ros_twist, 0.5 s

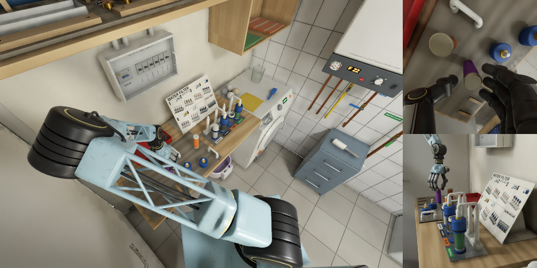R 547 297 135, -3 -10 -99, -38 -92 10, 51, tips 0 -36 176, 30 32 177, 0 38 178, -30 32 177. Camera 14 190 1045, 61 -12 -78, -19 -98 0

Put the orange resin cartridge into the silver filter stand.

twist: {linear: {x: 0.000, y: -0.001, z: 0.034}, angular: {x: 0.00, y: 0.00, z: 0.00}}
gripper: {position: 0.057}
thumb: {thumb_x: 0.000, thumb_y: 0.000, thumb_z: 0.000}
index: {index_x: 0.000, index_y: 0.003, index_z: 0.002}
middle: {middle_x: 0.000, middle_y: -0.005, middle_z: 0.000}
ring: {ring_x: 0.000, ring_y: 0.003, ring_z: 0.002}
